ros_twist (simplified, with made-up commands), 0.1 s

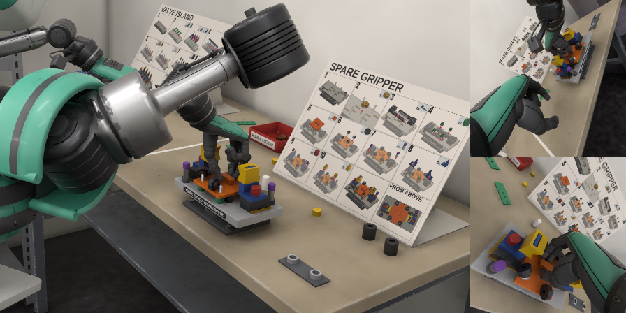R 506 -238 87, -6 -16 -99, 87 -50 2, 19, tips 15 30 124, 24 64 125, 6 64 125, -10 40 66, -21 39 59. L 520 -2 157, 21 -12 -97, -31 93 -19, 22, tips 15 -21 124, 15 -73 126, 6 -44 74, -10 -40 66, -21 -39 59. Base. Camera -583 -725 593, 85 37 -36, 42 -91 6

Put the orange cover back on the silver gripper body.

right_twist: {linear: {x: 0.002, y: 0.001, z: 0.073}, angular: {x: 0.00, y: 0.00, z: 0.00}}
right_gripper: {position: 0.019}
right_thumb: {thumb_x: 0.000, thumb_y: 0.000, thumb_z: 0.000}
right_index: {index_x: 0.000, index_y: 0.000, index_z: 0.000}
right_middle: {middle_x: 0.000, middle_y: 0.000, middle_z: 0.000}
right_ring: {ring_x: 0.000, ring_y: 0.000, ring_z: 0.000}
right_little: {little_x: 0.000, little_y: 0.000, little_z: 0.000}
left_twist: {linear: {x: 0.000, y: 0.000, z: 0.000}, angular: {x: 0.00, y: 0.00, z: 0.00}}
left_gripper: {position: 0.022}
left_thumb: {thumb_x: 0.000, thumb_y: 0.000, thumb_z: 0.000}
left_index: {index_x: 0.000, index_y: 0.000, index_z: 0.000}
left_middle: {middle_x: 0.000, middle_y: 0.000, middle_z: 0.000}
left_ring: {ring_x: 0.000, ring_y: 0.000, ring_z: 0.000}
left_little: {little_x: 0.000, little_y: 0.000, little_z: 0.000}
cmd_vel: {linear: {x: 0.000, y: 0.000}, angular: {z: 0.00}}
